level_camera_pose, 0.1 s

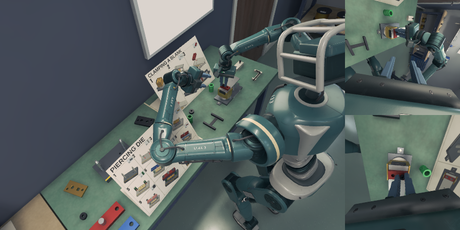R 184 886 919, 1 100 0, -92 1 38, 13. L 69 707 764, 67 57 47, 47 -82 33, 41. Base. Camera 1814, -9 77 63, 99 12 0
R546721480501600500408501538013 L517677441567557547547418533041 B500500500

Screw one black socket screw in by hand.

R546721480501600500439501579012
